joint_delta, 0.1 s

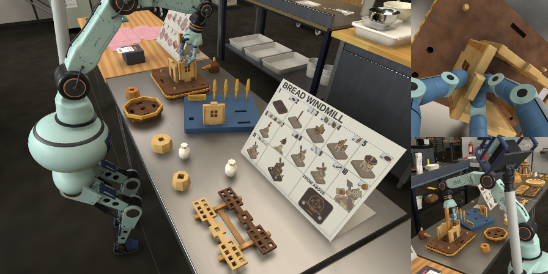R joints -15 26 73 6 88 -92, 458 159 145, -31 7 -95, -25 96 16, 7, tips 0 -22 146, 6 2 147, -6 1 147. Torso joints 230. Base. Camera 229 -1127 690, 19 77 -61, 97 -24 0

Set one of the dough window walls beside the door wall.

R489502498488499514493t500503499i491497495m509497496 B500500500
